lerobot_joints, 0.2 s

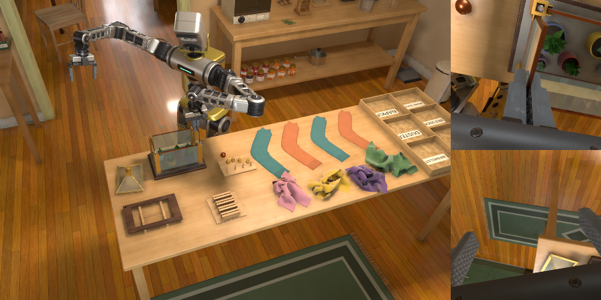R joints 137 76 -119 94 -78 89 -58, 445 -429 316, 28 9 -96, -93 27 -24, 110. L joints 110 65 -101 140 101 -89 131, 286 212 209, 0 0 -100, 84 -54 0, 3. Torso joints 482. Base. Camera 1357 1179 1449, -58 -42 -69, -61 79 3
{"right_j1.pos": 136.8, "right_j2.pos": 76.1, "right_j3.pos": -119.2, "right_j4.pos": 93.8, "right_j5.pos": -78.1, "right_j6.pos": 88.9, "right_j7.pos": -58.4, "right_grip.pos": 100, "left_j1.pos": 110.4, "left_j2.pos": 64.7, "left_j3.pos": -101.0, "left_j4.pos": 139.7, "left_j5.pos": 101.2, "left_j6.pos": -88.5, "left_j7.pos": 131.4, "left_grip.pos": 2, "t1.pos": 481.7, "forward.pos": 0.0, "left.pos": 0.0, "turn_left.pos": 0.0}

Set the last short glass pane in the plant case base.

{"right_j1.pos": 136.8, "right_j2.pos": 76.1, "right_j3.pos": -119.2, "right_j4.pos": 93.8, "right_j5.pos": -78.1, "right_j6.pos": 88.9, "right_j7.pos": -58.4, "right_grip.pos": 100, "left_j1.pos": 105.1, "left_j2.pos": 64.7, "left_j3.pos": -104.3, "left_j4.pos": 140.7, "left_j5.pos": 93.2, "left_j6.pos": -84.9, "left_j7.pos": 132.4, "left_grip.pos": 0, "t1.pos": 481.8, "forward.pos": -0.2, "left.pos": 0.0, "turn_left.pos": 0.0}
